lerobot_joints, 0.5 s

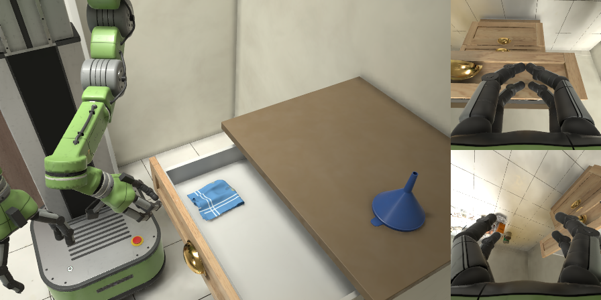R joints -7 10 29 89 130 144 14, 572 -111 900, 26 15 -95, -49 87 0, 97, tips 19 -56 147, 18 57 147, -18 56 147, -18 -56 147. L joints -31 -11 54 49 90 141 149, 438 140 768, 0 62 -79, -100 1 0, 0, tips 18 6 147, 18 -8 147, -18 -9 147, -18 12 146. Torso joints 671. Camera 1093 -3 1544, -65 35 -67, 47 88 0
{"right_j1.pos": -6.7, "right_j2.pos": 9.8, "right_j3.pos": 29.1, "right_j4.pos": 88.8, "right_j5.pos": 130.2, "right_j6.pos": 144.2, "right_j7.pos": 13.9, "right_grip.pos": 77, "right_thumb_x.pos": 18.7, "right_thumb_y.pos": -56.2, "right_thumb_z.pos": 147.1, "right_index_x.pos": 18.4, "right_index_y.pos": 56.5, "right_index_z.pos": 146.7, "right_middle_x.pos": -18.4, "right_middle_y.pos": 56.2, "right_middle_z.pos": 146.8, "right_ring_x.pos": -18.4, "right_ring_y.pos": -56.3, "right_ring_z.pos": 146.6, "left_j1.pos": -31.0, "left_j2.pos": -11.4, "left_j3.pos": 54.3, "left_j4.pos": 48.8, "left_j5.pos": 90.4, "left_j6.pos": 141.5, "left_j7.pos": 148.7, "left_grip.pos": 0, "left_thumb_x.pos": 18.4, "left_thumb_y.pos": 6.4, "left_thumb_z.pos": 146.7, "left_index_x.pos": 18.4, "left_index_y.pos": -8.4, "left_index_z.pos": 147.0, "left_middle_x.pos": -18.4, "left_middle_y.pos": -8.6, "left_middle_z.pos": 146.6, "left_ring_x.pos": -18.4, "left_ring_y.pos": 12.2, "left_ring_z.pos": 146.3, "t1.pos": 671.0}

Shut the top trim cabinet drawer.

{"right_j1.pos": -6.8, "right_j2.pos": 9.9, "right_j3.pos": 29.0, "right_j4.pos": 88.7, "right_j5.pos": 130.1, "right_j6.pos": 144.1, "right_j7.pos": 14.0, "right_grip.pos": 76, "right_thumb_x.pos": 18.7, "right_thumb_y.pos": -56.4, "right_thumb_z.pos": 147.1, "right_index_x.pos": 18.4, "right_index_y.pos": 56.0, "right_index_z.pos": 146.9, "right_middle_x.pos": -18.4, "right_middle_y.pos": 56.5, "right_middle_z.pos": 146.8, "right_ring_x.pos": -18.4, "right_ring_y.pos": -56.2, "right_ring_z.pos": 146.9, "left_j1.pos": -21.0, "left_j2.pos": -18.7, "left_j3.pos": 54.3, "left_j4.pos": 58.1, "left_j5.pos": 94.0, "left_j6.pos": 133.3, "left_j7.pos": 144.9, "left_grip.pos": 0, "left_thumb_x.pos": 18.4, "left_thumb_y.pos": 4.4, "left_thumb_z.pos": 146.6, "left_index_x.pos": 18.4, "left_index_y.pos": -4.3, "left_index_z.pos": 146.8, "left_middle_x.pos": -18.4, "left_middle_y.pos": -5.0, "left_middle_z.pos": 146.6, "left_ring_x.pos": -18.4, "left_ring_y.pos": 4.7, "left_ring_z.pos": 146.5, "t1.pos": 671.0}
